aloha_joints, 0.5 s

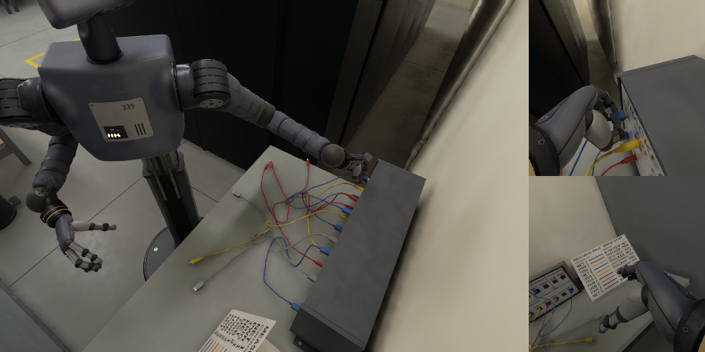R joints -43 8 9 138 74 -43 -2, 312 -117 243, 22 86 -46, 97 -14 20, 96, tips 15 -12 123, 21 106 124, 4 106 125, -13 107 122, -28 104 102. L joints -34 32 47 103 -1 -83 118, 188 730 172, 33 39 -86, 73 -69 -3, 4, tips 16 -33 106, 18 -61 109, 7 -45 63, -10 -43 56, -22 -42 51. Torso joints 881. Base. Camera 750 208 979, -62 16 -77, 22 98 3
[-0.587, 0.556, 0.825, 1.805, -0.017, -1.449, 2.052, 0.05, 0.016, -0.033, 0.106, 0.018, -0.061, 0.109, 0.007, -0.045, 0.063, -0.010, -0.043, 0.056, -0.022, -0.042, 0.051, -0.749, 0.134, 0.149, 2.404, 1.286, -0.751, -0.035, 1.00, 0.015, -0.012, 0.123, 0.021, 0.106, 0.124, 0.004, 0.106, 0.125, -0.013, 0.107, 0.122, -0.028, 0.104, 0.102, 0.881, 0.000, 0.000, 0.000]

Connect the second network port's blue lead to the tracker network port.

[-0.551, 0.588, 0.794, 1.774, -0.020, -1.452, 2.057, 0.00, 0.021, -0.056, 0.092, 0.024, -0.036, 0.091, 0.007, -0.044, 0.063, -0.010, -0.044, 0.055, -0.021, -0.041, 0.051, -0.737, 0.134, 0.147, 2.400, 1.273, -0.756, -0.021, 1.00, 0.015, -0.012, 0.123, 0.021, 0.106, 0.124, 0.004, 0.106, 0.125, -0.013, 0.107, 0.122, -0.028, 0.104, 0.102, 0.881, 0.000, 0.000, 0.000]
